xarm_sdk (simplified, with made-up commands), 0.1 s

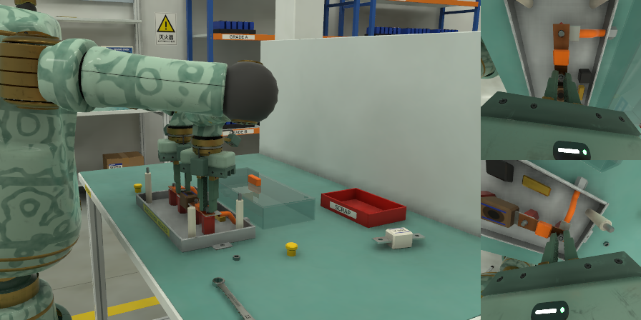R 407 -118 69, 0 0 -100, 58 -81 0, 12. L 407 36 69, 0 -1 -100, 97 -22 1, 12. Base. Camera 23 -1006 392, 45 86 -22, 89 -46 0
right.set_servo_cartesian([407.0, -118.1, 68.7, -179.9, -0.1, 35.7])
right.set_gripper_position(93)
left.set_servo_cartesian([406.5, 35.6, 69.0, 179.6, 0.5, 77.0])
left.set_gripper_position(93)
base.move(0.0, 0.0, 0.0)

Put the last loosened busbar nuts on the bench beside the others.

right.set_servo_cartesian([406.1, -119.8, 69.7, -179.9, -0.1, 56.9])
right.set_gripper_position(1)
left.set_servo_cartesian([407.5, 37.5, 70.0, 179.9, 0.4, 105.0])
left.set_gripper_position(0)
